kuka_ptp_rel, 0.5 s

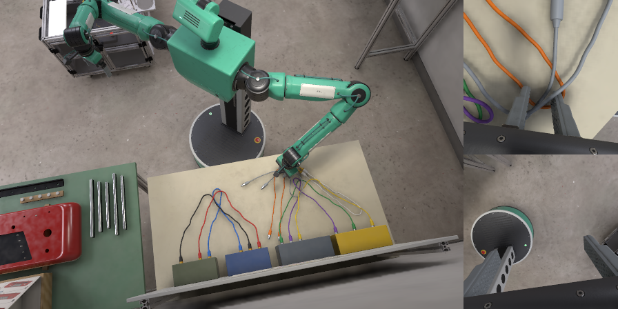R joints 48 89 -16 129 -69 115 -136, 347 -434 375, 0 0 -100, 0 -100 0, 110. L joints 80 117 -121 132 64 -51 -2, 226 509 24, 12 -5 -99, -40 -92 0, 28. Torso joints 676. Base. Camera 729 568 1546, -28 -21 -94, -53 84 -3

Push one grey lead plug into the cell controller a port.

R: PTP_REL {A1 -0.08, A2 0.04, A3 -0.06, A4 0.05, A5 -0.06, A6 -0.13, A7 -0.02}
L: PTP_REL {A1 2.14, A2 0.13, A3 5.71, A4 2.56, A5 4.57, A6 -3.87, A7 0.12}
L: GRIP(31.4)
